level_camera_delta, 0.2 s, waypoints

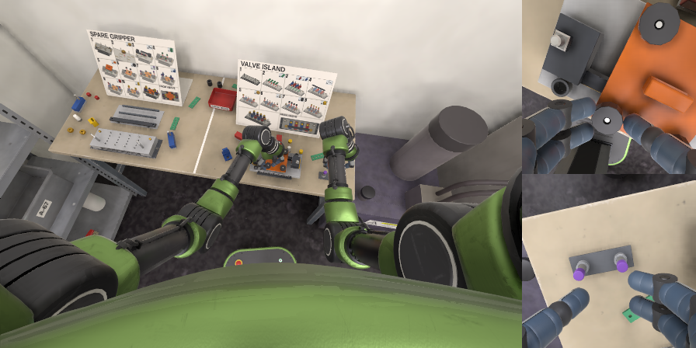R 299 836 395, 0 100 0, -96 0 28, 32, tips 0 -25 145, 12 24 147, -12 24 147. L 32 873 416, -10 99 -3, 98 10 18, 23, tips 0 21 145, 12 -19 147, -12 -19 147. Base. Head -4 67. Camera 965, 0 92 39, 100 0 0

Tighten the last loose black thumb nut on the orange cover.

R500500500499500500501t500500499i500500500m500500500 L500501499501560500495t500500500i500503500m500508500 B500499500
